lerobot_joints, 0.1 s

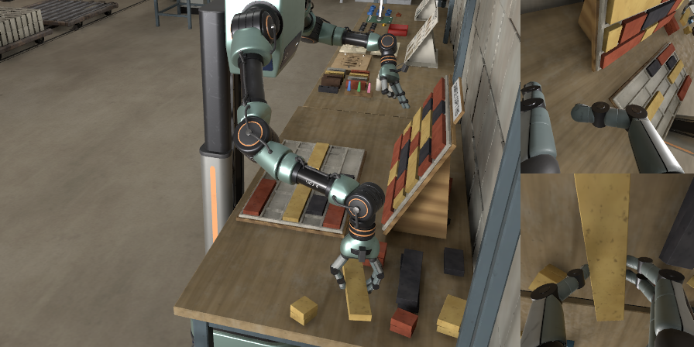R joints 13 45 63 44 -84 -33, 442 -588 925, 0 -1 -100, 97 24 0, 44, tips 0 -30 145, 12 31 146, -12 31 146. L joints -8 58 99 97 -73 55, 434 344 1047, 17 -64 -75, -62 -66 42, 54, tips 0 -28 107, 12 -94 136, -12 -103 128. Torso joints 879. Base. Camera 507 -1642 1791, -25 84 -48, 96 28 0
{"right_j1.pos": 13.3, "right_j2.pos": 45.3, "right_j3.pos": 63.0, "right_j4.pos": 43.7, "right_j5.pos": -83.7, "right_j6.pos": -32.6, "right_grip.pos": 35, "right_thumb_x.pos": 0.0, "right_thumb_y.pos": -30.1, "right_thumb_z.pos": 144.6, "right_index_x.pos": 11.5, "right_index_y.pos": 30.7, "right_index_z.pos": 146.0, "right_middle_x.pos": -11.5, "right_middle_y.pos": 30.6, "right_middle_z.pos": 146.4, "left_j1.pos": -7.9, "left_j2.pos": 58.3, "left_j3.pos": 99.0, "left_j4.pos": 97.0, "left_j5.pos": -72.8, "left_j6.pos": 54.7, "left_grip.pos": 43, "left_thumb_x.pos": 0.0, "left_thumb_y.pos": -27.8, "left_thumb_z.pos": 107.4, "left_index_x.pos": 11.5, "left_index_y.pos": -94.1, "left_index_z.pos": 136.4, "left_middle_x.pos": -11.5, "left_middle_y.pos": -103.3, "left_middle_z.pos": 128.2, "t1.pos": 879.4, "forward.pos": 0.0, "left.pos": 0.0, "turn_left.pos": 0.0}

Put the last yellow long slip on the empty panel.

{"right_j1.pos": 8.3, "right_j2.pos": 49.2, "right_j3.pos": 74.4, "right_j4.pos": 48.2, "right_j5.pos": -87.8, "right_j6.pos": -27.9, "right_grip.pos": 23, "right_thumb_x.pos": 0.0, "right_thumb_y.pos": -2.3, "right_thumb_z.pos": 134.7, "right_index_x.pos": 11.5, "right_index_y.pos": 8.1, "right_index_z.pos": 139.8, "right_middle_x.pos": -11.5, "right_middle_y.pos": 7.1, "right_middle_z.pos": 139.9, "left_j1.pos": -7.9, "left_j2.pos": 58.3, "left_j3.pos": 98.9, "left_j4.pos": 97.0, "left_j5.pos": -72.8, "left_j6.pos": 54.6, "left_grip.pos": 43, "left_thumb_x.pos": 0.0, "left_thumb_y.pos": -27.9, "left_thumb_z.pos": 107.4, "left_index_x.pos": 11.5, "left_index_y.pos": -93.6, "left_index_z.pos": 136.2, "left_middle_x.pos": -11.5, "left_middle_y.pos": -103.2, "left_middle_z.pos": 128.3, "t1.pos": 879.5, "forward.pos": 0.0, "left.pos": 0.0, "turn_left.pos": 0.0}
